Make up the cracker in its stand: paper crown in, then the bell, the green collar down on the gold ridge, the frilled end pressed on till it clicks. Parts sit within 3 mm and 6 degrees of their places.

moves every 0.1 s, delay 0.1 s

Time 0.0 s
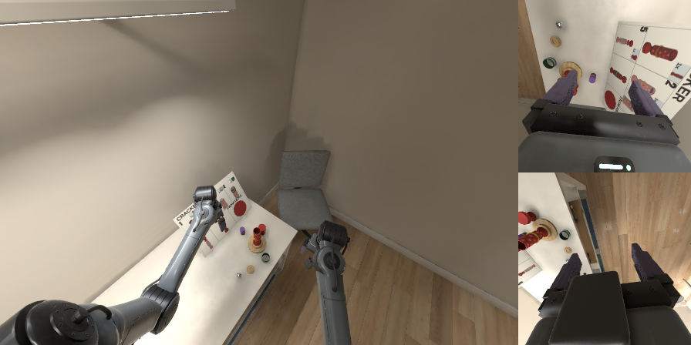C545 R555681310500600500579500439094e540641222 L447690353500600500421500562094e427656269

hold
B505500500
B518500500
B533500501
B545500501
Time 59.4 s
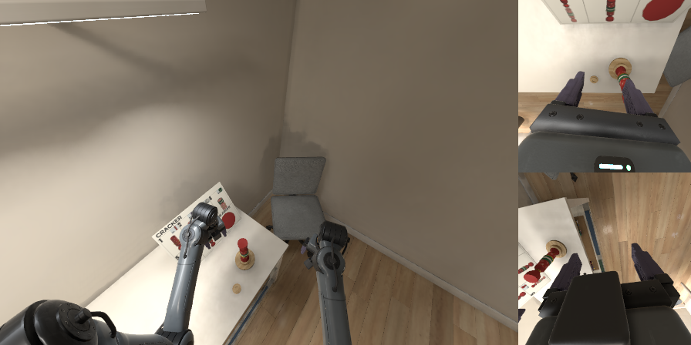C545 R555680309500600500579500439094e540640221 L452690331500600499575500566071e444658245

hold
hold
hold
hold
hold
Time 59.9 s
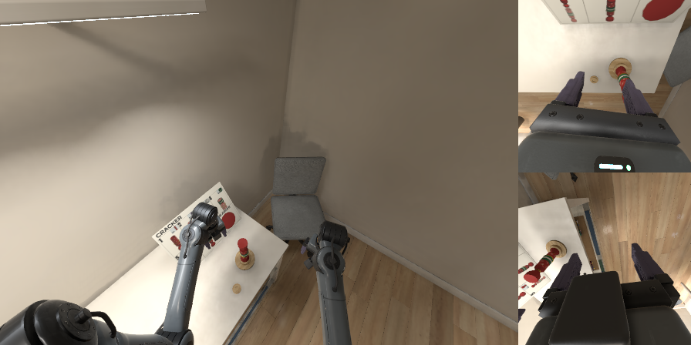C545 R555680309500600500579500439094e540640221 L452690331500600499575500566071e444658245

done
